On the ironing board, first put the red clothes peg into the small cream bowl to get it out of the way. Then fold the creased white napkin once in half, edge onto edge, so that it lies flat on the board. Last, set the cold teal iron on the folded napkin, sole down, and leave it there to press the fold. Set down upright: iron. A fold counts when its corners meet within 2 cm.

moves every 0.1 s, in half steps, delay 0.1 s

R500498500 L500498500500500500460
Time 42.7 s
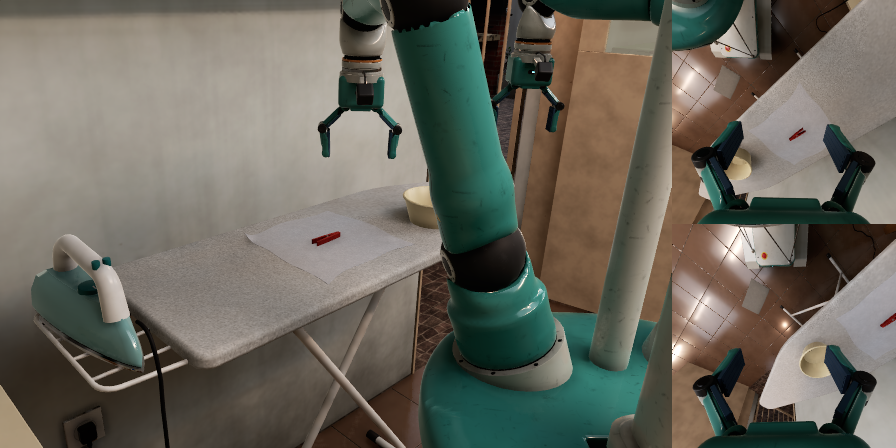C522 R591561522500600500400500502096e638509468 L514566490500600500400500502096e527501419

L496510511500506500460
L490528532500516500460
L486544552500524500460
L482556566500530500463
L481560569500532500500
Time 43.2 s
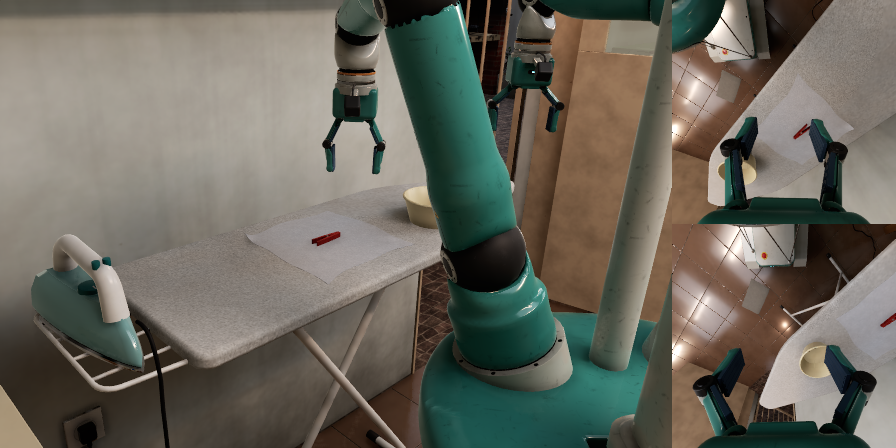C522 R591561522500600500400500502096e638509468 L511575500500600500402501519051e524502431

L481562569502534501500
L481562569502534501500
L480560571502534501500
L480560571502534501500
L480562571501534503500
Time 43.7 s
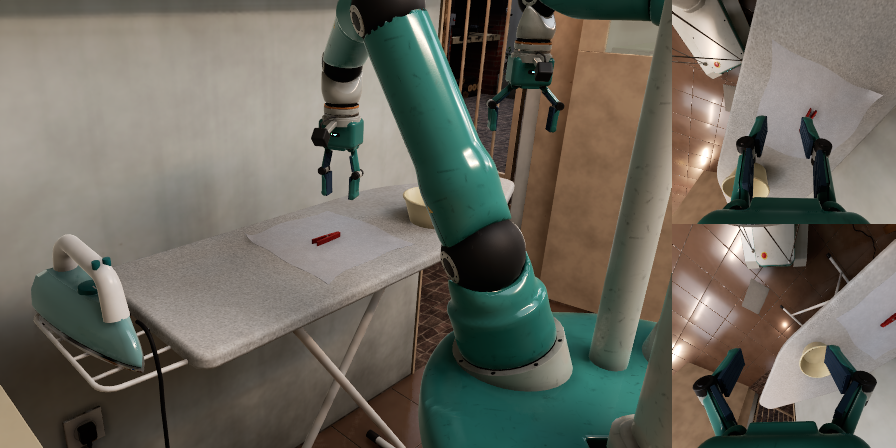C522 R591561522500600500400500502096e638509468 L506593519501600499413501548043e519508454

L481560569501532503500
L481558567502532501500
L483552562502530501500
L486544550502524501500
L490526532502516501500
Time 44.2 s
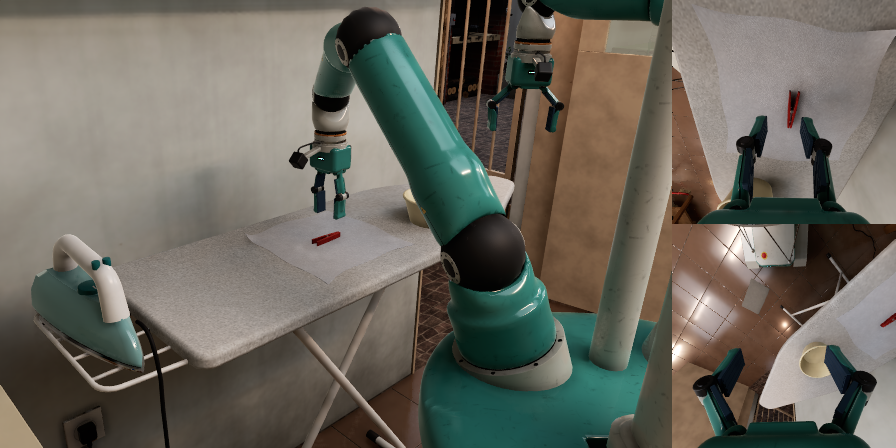C522 R590561522500600500400500502096e638509468 L501608536500600499429501571043e515520473

L496508513
hold
hold
hold
hold
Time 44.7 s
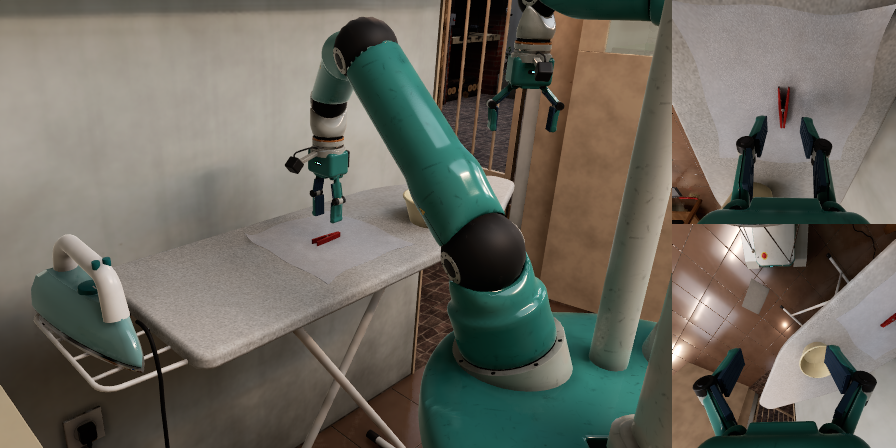C522 R591561522500600500400500502096e638509468 L501610538500600500431500573043e515521474

hold
L501494498
hold
hold
L501502498
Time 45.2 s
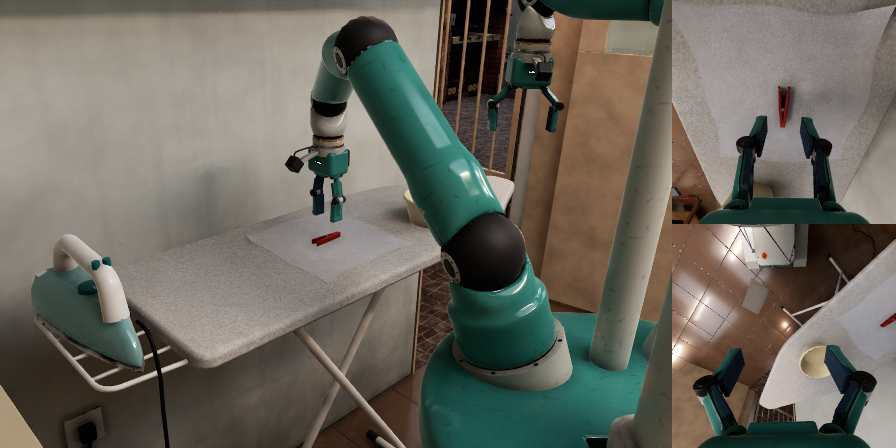C522 R591561522500600500400500502096e638509468 L501609538500600500431500573043e515521474

L501518498
L503536499500498500500
L502542501
L502538501
L503530499
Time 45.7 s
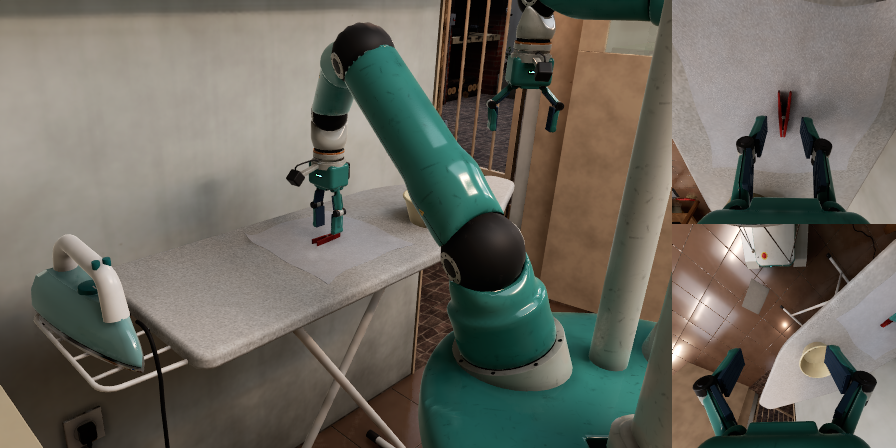C522 R591561522500600500400500502096e638509468 L501618538500600500431500572043e514524477

L503522499
L503512499
hold
hold
hold
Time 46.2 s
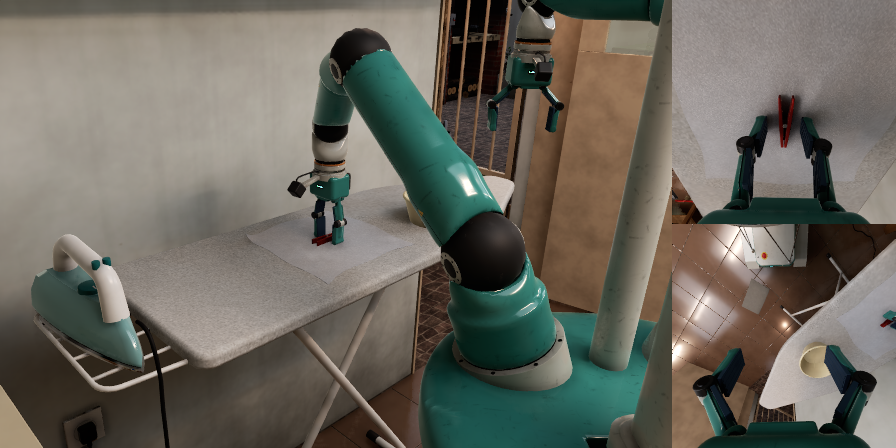C522 R591561522500600500400500502096e638509468 L502622538500600500431500572043e513526478

L500496500500498500460
L500498500500498500460
L500498500500500500460
hold
L501496498500500500466
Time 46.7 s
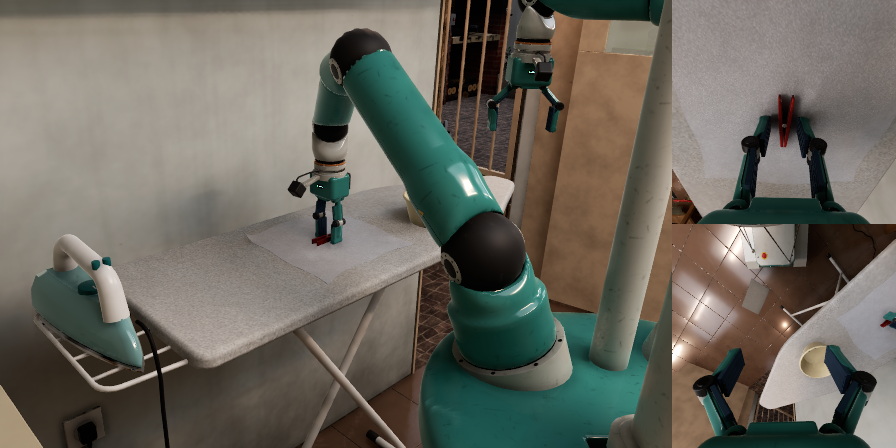C522 R591561522500600500400500502096e638509468 L502622538500600500430500572022e513526478

hold
hold
hold
L500482500
L502452501
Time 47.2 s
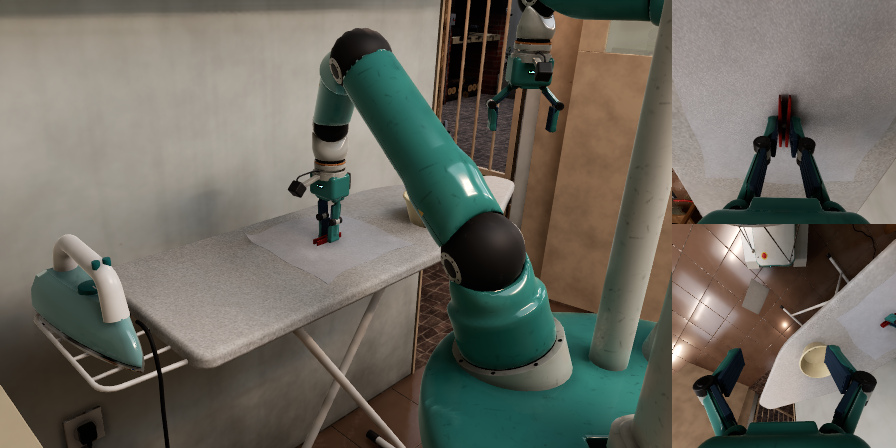C522 R590561522500600500400500502096e638509468 L502621538500600500430500572014e513525478

L515428507
L536422518
L560438529
L577462541
L586482546
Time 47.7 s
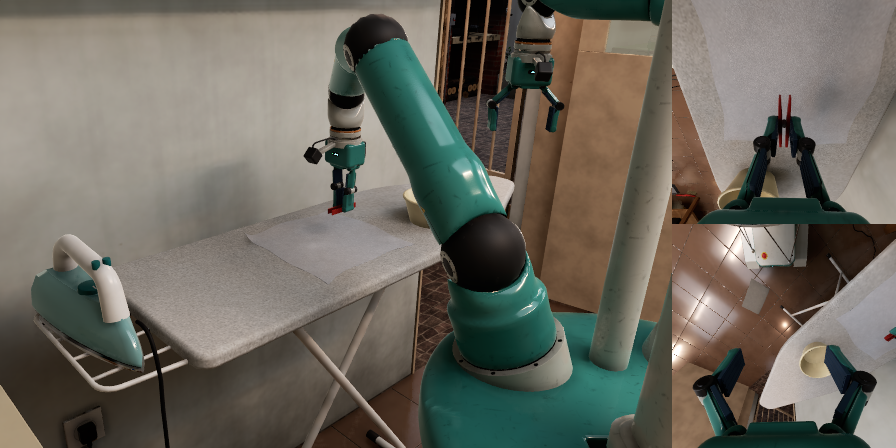C522 R591561522500600500400500502096e638509468 L514604545500600500430500572014e520521478

L590492547
L590494547
L591496545
L591496545
L590494547
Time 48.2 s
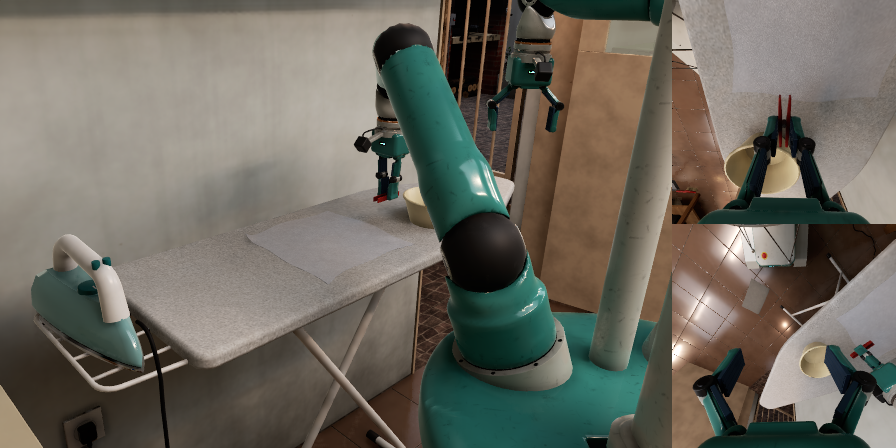C522 R591561522500600500400500502096e638509468 L539603557500600499430500572014e533525489

L588494546
L587494544
L578494539
L562496530503502499500
L540498519
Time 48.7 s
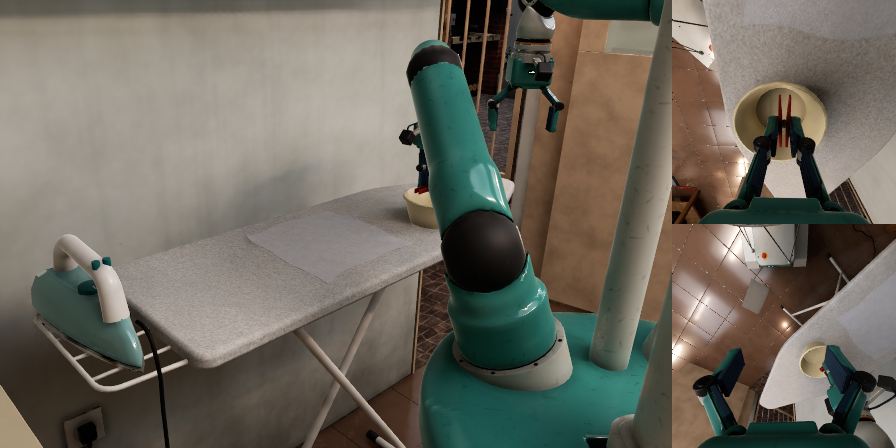C522 R591561522500600500400500502096e638509468 L560602569500600500431500572014e547534499

L517496507
L504496501500500500500
hold
hold
L497528501
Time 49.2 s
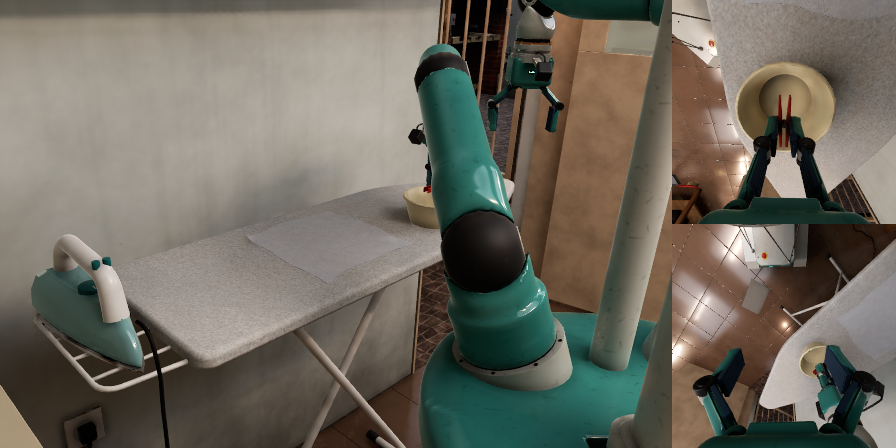C522 R591561522500600500400500502096e638509468 L562602570500600500431500572014e548536500

L497556503
L496566505
L497558503
L497544501
L497532501
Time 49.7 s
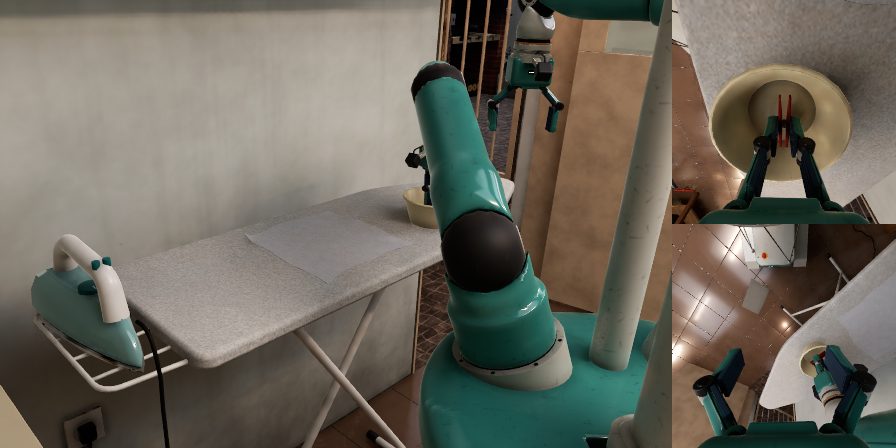C522 R591561522500600500400500502096e638509468 L562618571500600500431500572014e547541503

L499516502
hold
L501496498
hold
L499496497500500500514
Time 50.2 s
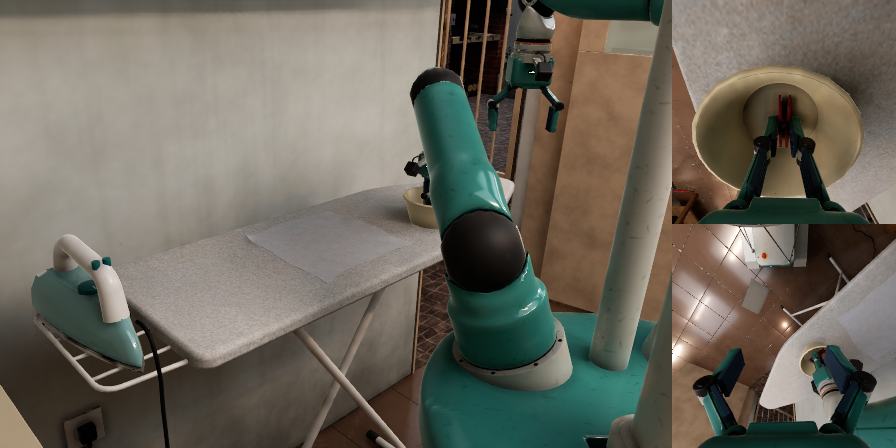C522 R591561522500600500400500502096e638509468 L562620571500600500431500572014e547542503

hold
hold
hold
hold
hold
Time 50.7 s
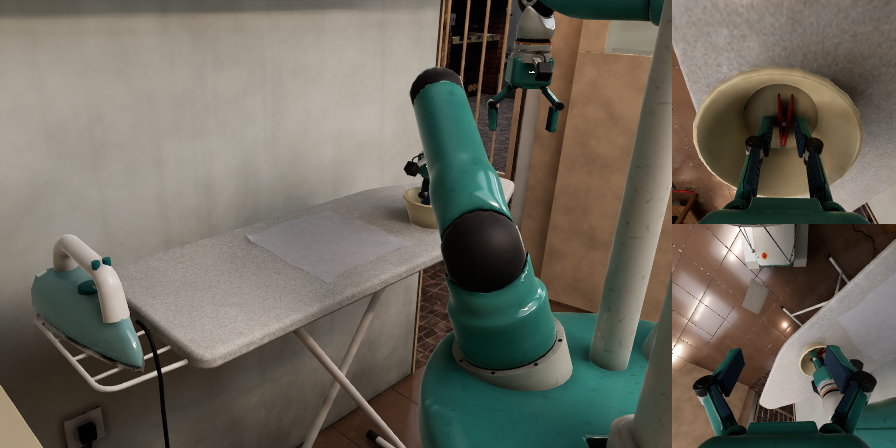C522 R591561522500600500400500502096e638509468 L561620571500600500431500572028e547542503

L500494500
L500470500
L499442497
L486422491
L470422482
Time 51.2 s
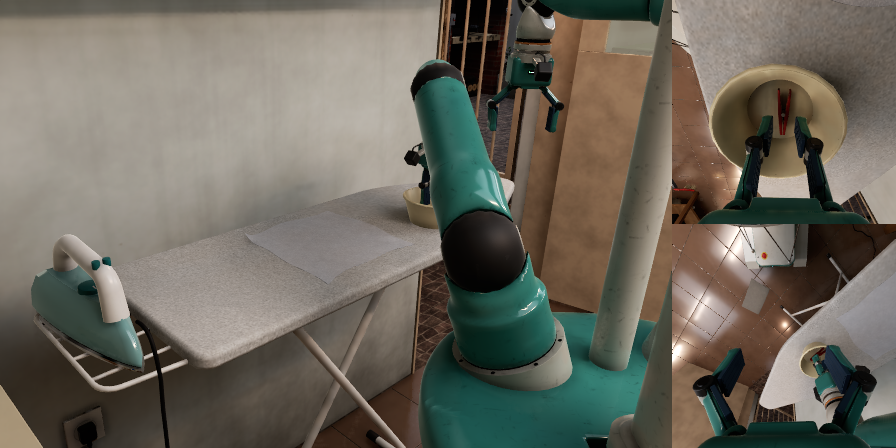C522 R591561522500600500400500502096e638509468 L560610571500600500431500572028e547538501

L444450472
L421482463
L412500458
L411506458
L412506458
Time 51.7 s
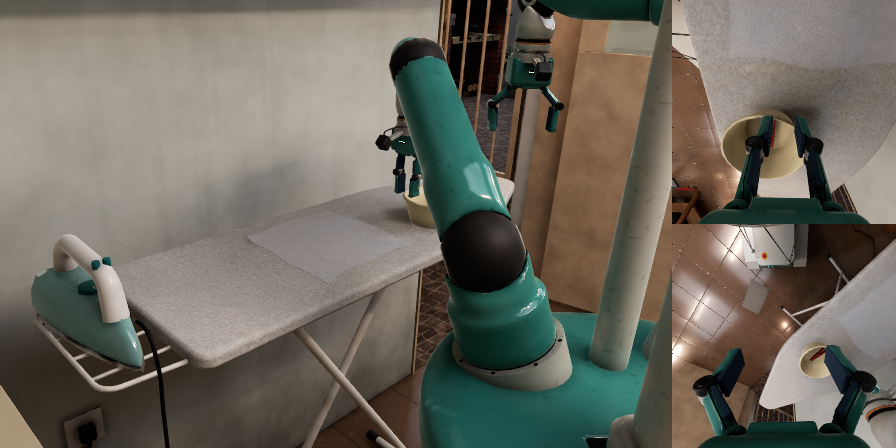C522 R591561522500600500400500502096e638509468 L540605561500600500431500572028e534528492

L412506458
L414508459
L418508460
L431504466
L448502473
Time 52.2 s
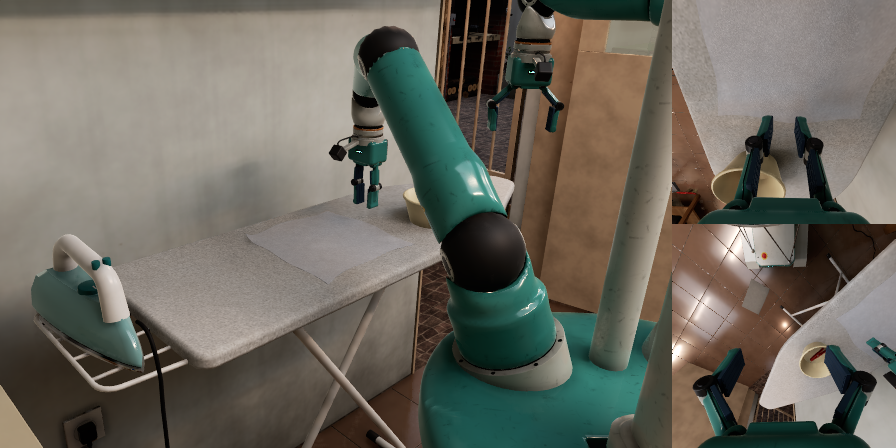C522 R590561522500600500400500502096e638509468 L518607551500600500431500572028e522525483

L471500487
L489498495
hold
hold
L501514498500500500540
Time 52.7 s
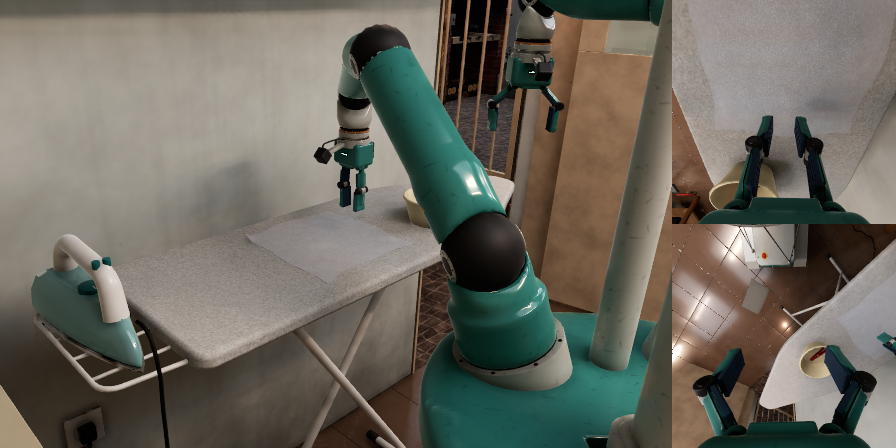C522 R591561522500600500400500502096e638509468 L514608549500600500431500572028e521524482

L500534500500500500540
L500546500500500500540
L500548500500500500540
L501542498500500500540
L503534499502498501540
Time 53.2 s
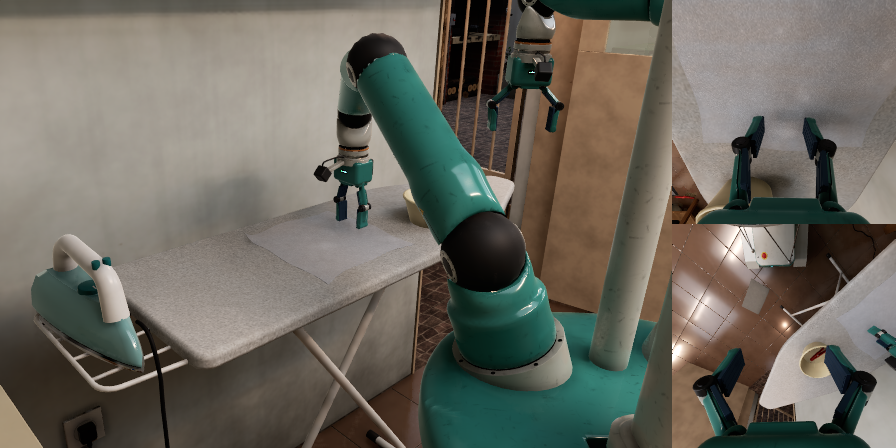C522 R591561522500600500400500502096e638509468 L514619549500600499431501572063e519529485

L502526501502498501529
L500522500
L498518499
L499514497
L501506498
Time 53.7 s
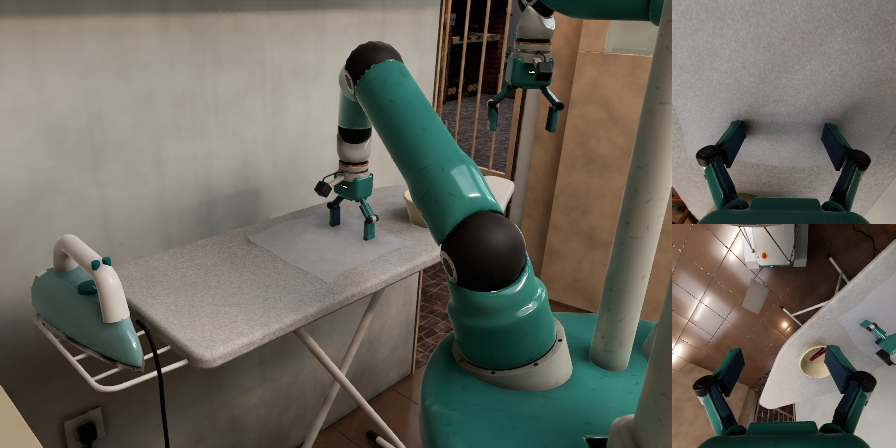C522 R591561522500600500400500502096e638509468 L514626550500600500430500571093e519531487

hold
hold
L501496498500500500490
L501490498500500500490
L500490500500500500490
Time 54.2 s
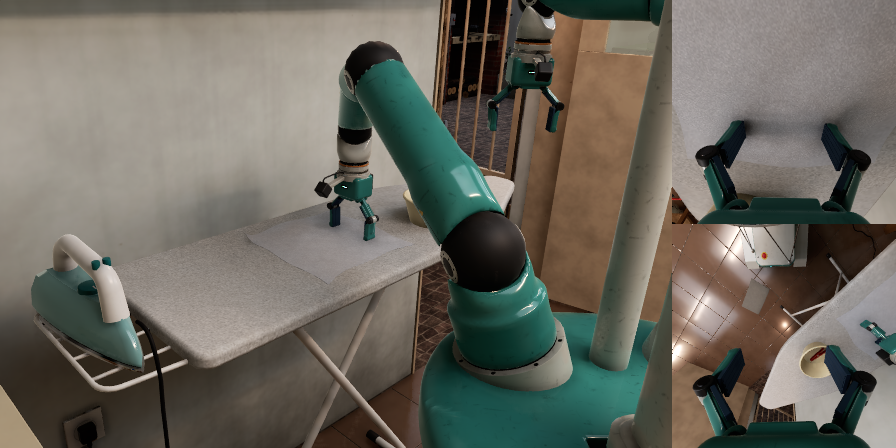C522 R591561522500600500400500502096e638509468 L514625549500600500430500571091e519531487

L500494500500500500485
hold
hold
L498502499
hold
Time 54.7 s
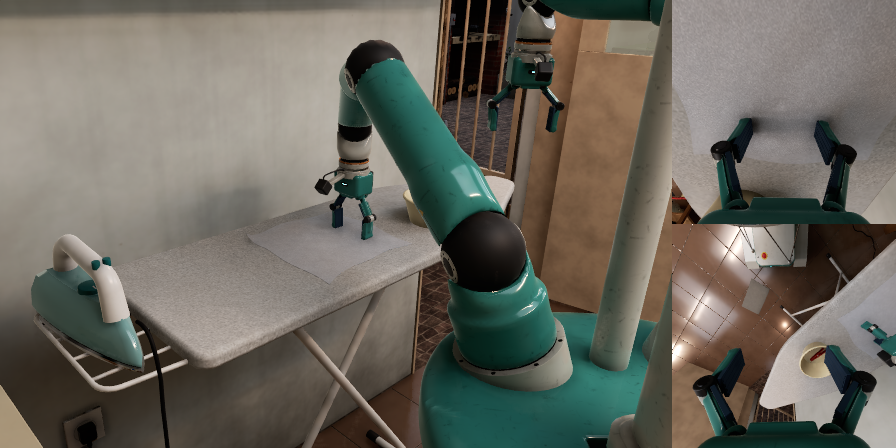C522 R591561522500600500400500502096e638509468 L514624549500600500430500571077e519530487

hold
L498498499500500500490
L498494499500500500490
L500494500500500500490
L501496498500500500490
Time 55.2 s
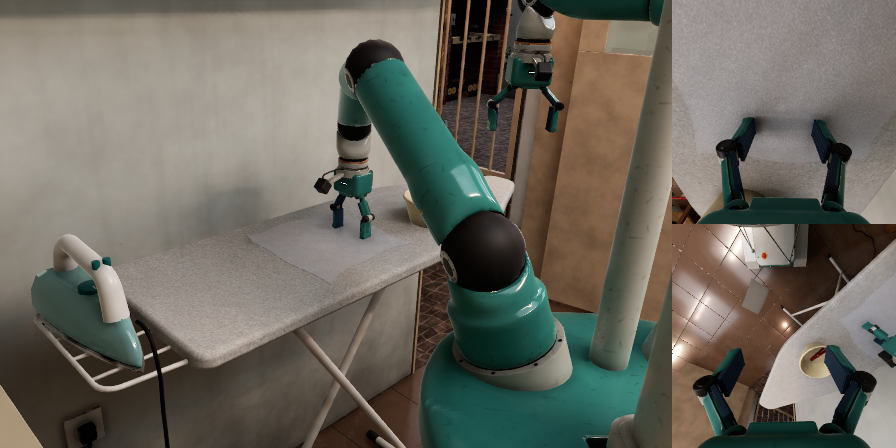C522 R591561522500600500400500502096e638509468 L514623550500600500430500571067e519530487

L501498498500500500490
hold
L500502500500500500497
hold
hold
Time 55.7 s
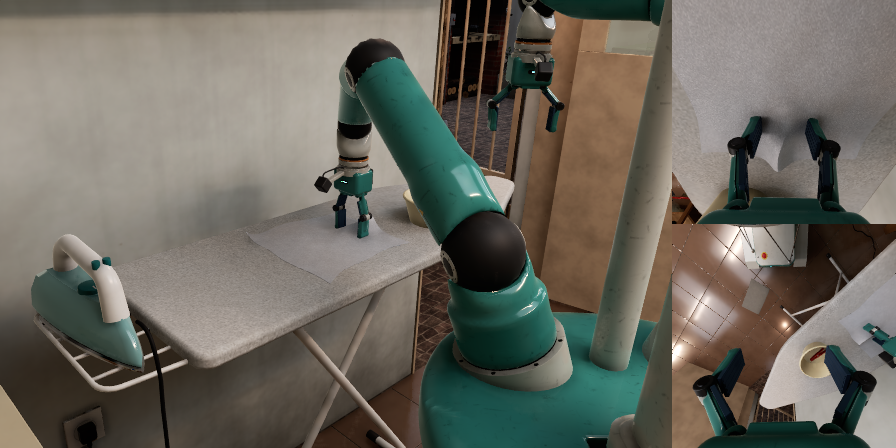C522 R591561522500600500400500502096e638509468 L514623549500600500430500571056e519530486

L501500498500500500490
L501498498500500500490
L500498500500500500490
L500500500500500500490
L500500500500500500490
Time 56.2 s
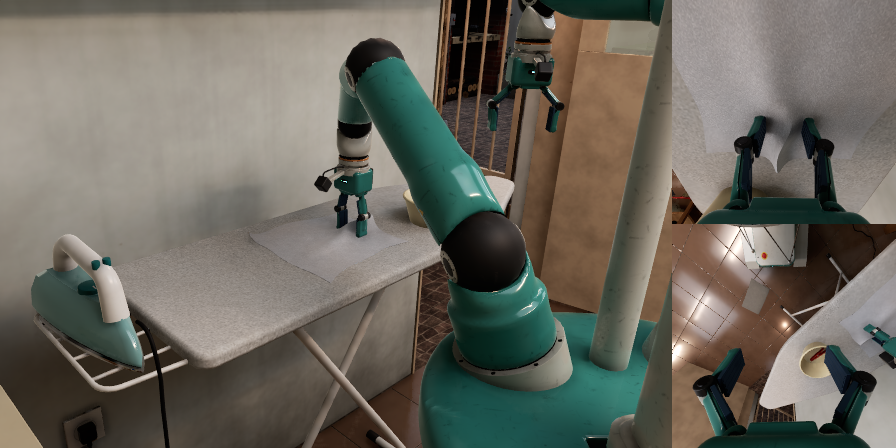C522 R591561522500600500400500502096e638509468 L514622549500600500430500571044e519530486

L501500498500500500490
L500500500500500500490
L500502500500500500490
L501502498500500500490
L501502498500500500490
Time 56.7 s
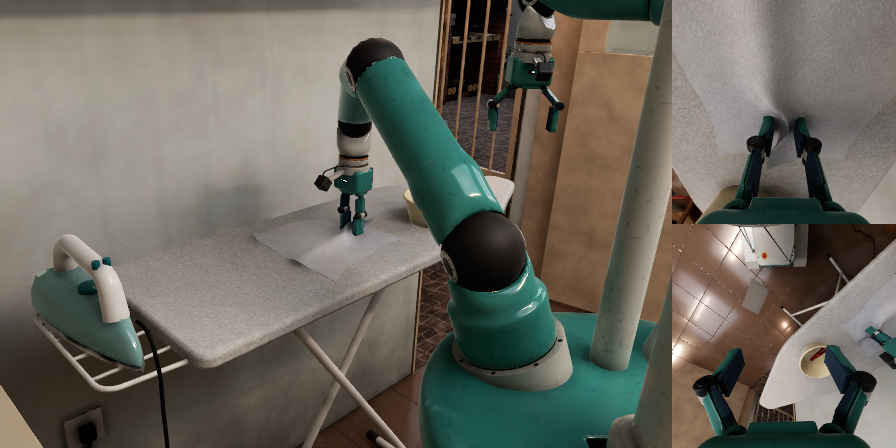C522 R591561522500600500400500502096e638509468 L514622549500600500430500571020e519530486

hold
hold
L498478499500500500512
L499452497
L492424491
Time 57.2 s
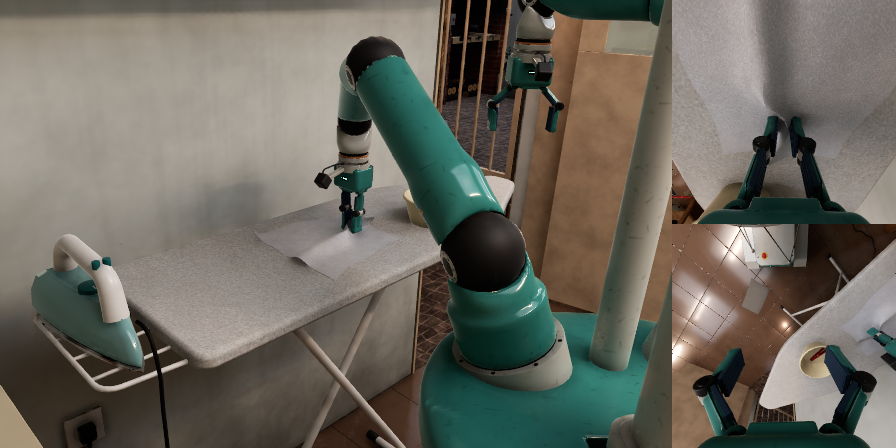C522 R590561522500600500400500502096e638509468 L514618549500600500430500571017e520528485

R501496496 L483416480
L457444457
L432482435
L423500426
L425500424
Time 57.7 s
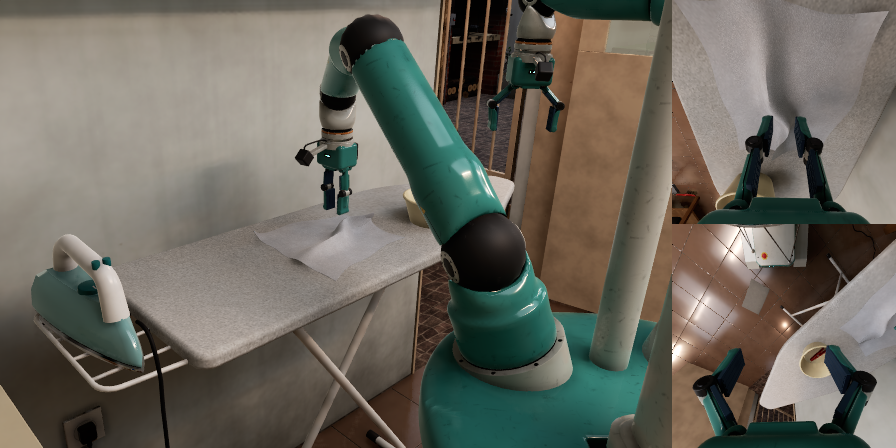C522 R590561522500600500400500502096e638509468 L501607537501600500430500571028e515520472

L437498434
L451500449
L473500473
hold
L500496500
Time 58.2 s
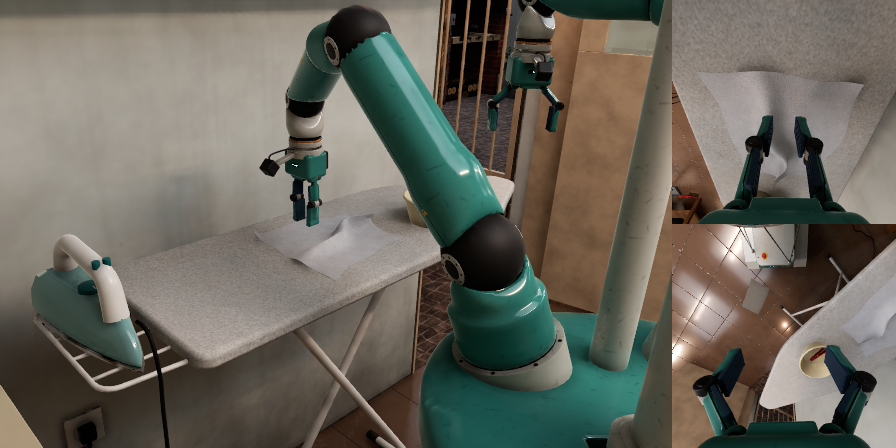C522 R591561522500600500400500502096e638509468 L490607526501600500430500571028e511517465

hold
L498500499499500502540
L500516500499500502540
L500534500500500500540
L500546500500500500540
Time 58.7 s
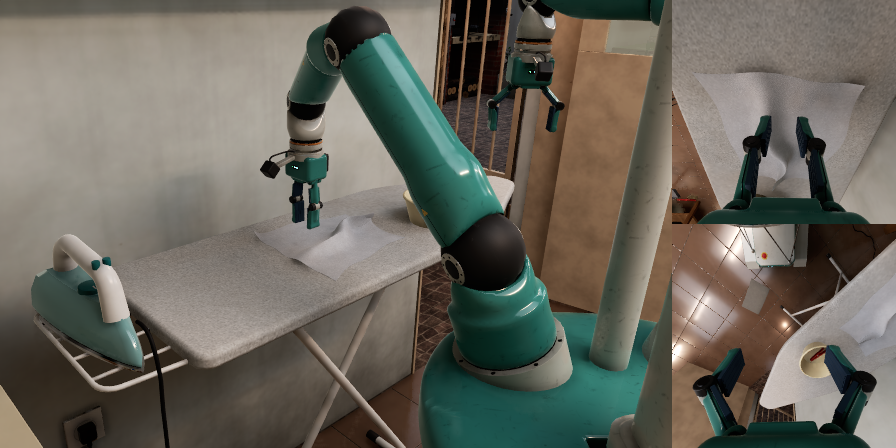C522 R591561522500600500400500502096e638509468 L490611526500600500430500572043e511518466

L498550499500500500540
L499544497500500500536
L501536498
L500528500
L500524500
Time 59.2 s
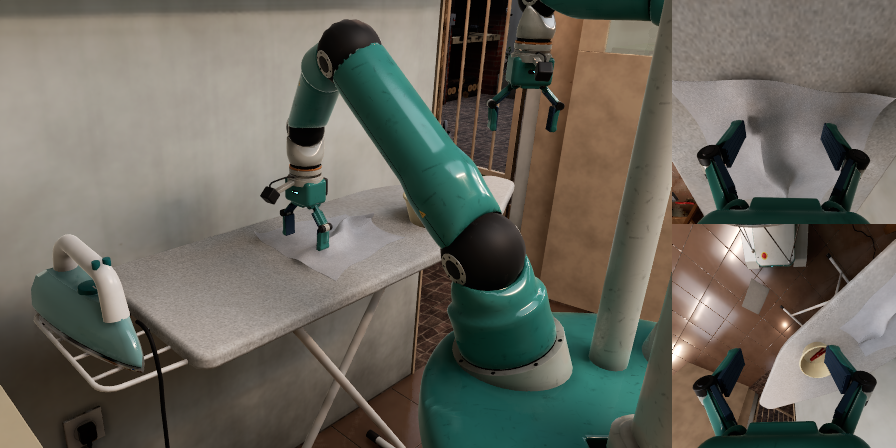C522 R591561522500600500400500502096e638509468 L490623526500600500430500572092e508523470

L498518499
L499514497
L501508498
hold
hold
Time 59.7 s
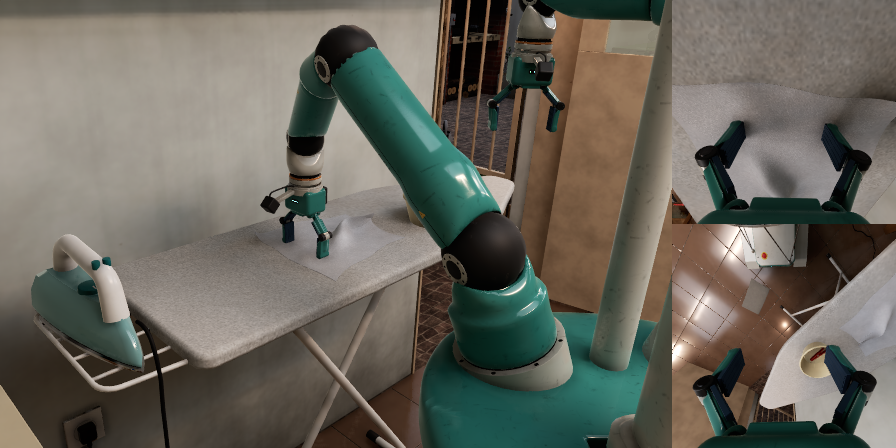C522 R591561521500600500400500502096e638509468 L490626526500600500430500572093e508524471

L500496500500500500490
L500492500500500500490
L500492500500500500490
L500496500500500500490
hold
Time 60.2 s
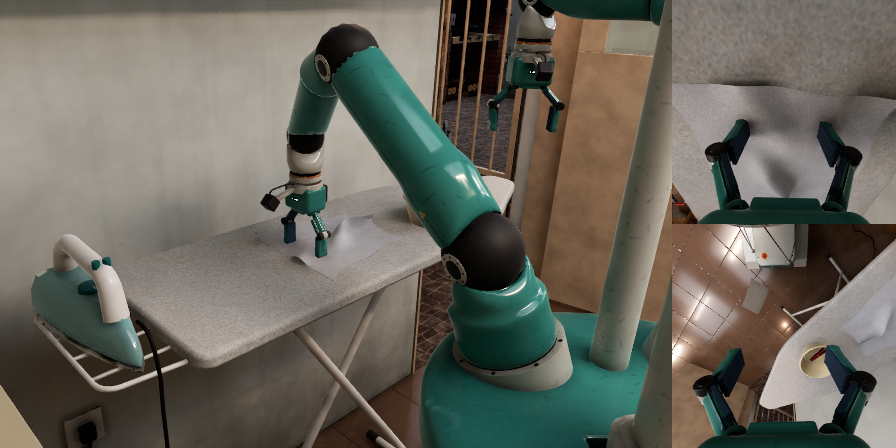C522 R591561521500600500400500502096e638509468 L490624526500600500430500572081e508524471

hold
L501502498500500500497
hold
hold
hold
L500498500500500500490
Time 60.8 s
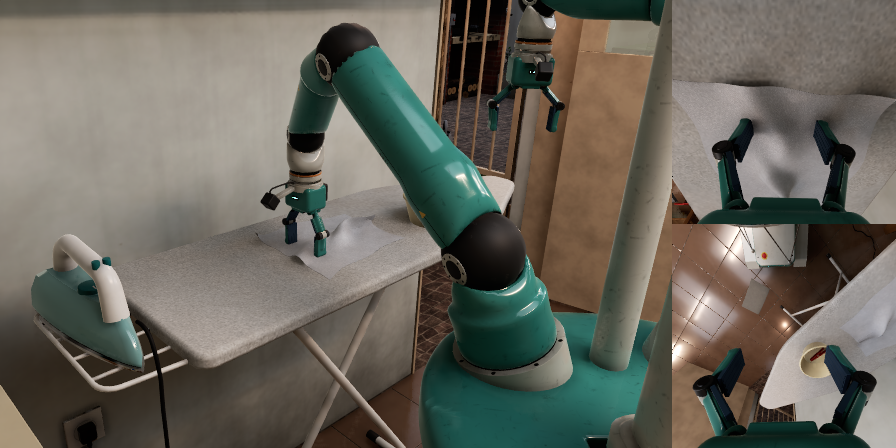C522 R591561521500600500400500502096e638509468 L490624526500600500430500572076e508524471

L500494500500500500490
L500496500500500500490
L498500499500500500490
hold
hold
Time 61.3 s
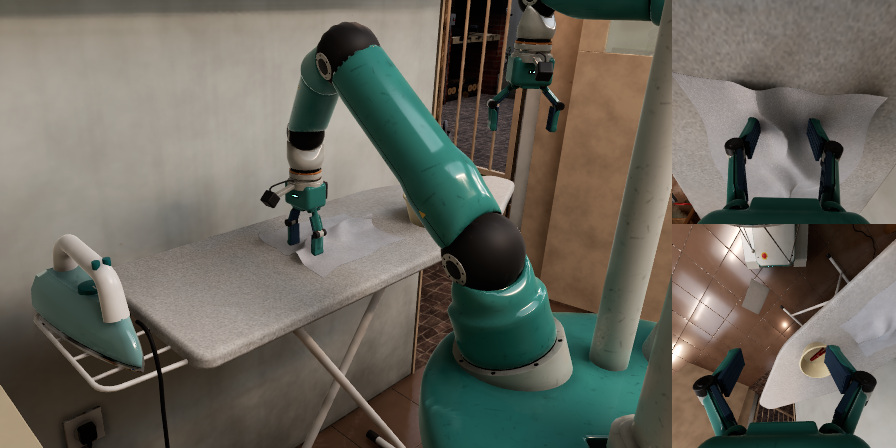C522 R591561521500600500400500502096e638509468 L490623526500600500430500572057e508523470

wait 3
L501500498500500500490
L501496498500500500490
L499496497500500500490
L498498499500500500490
L500500500500500500490
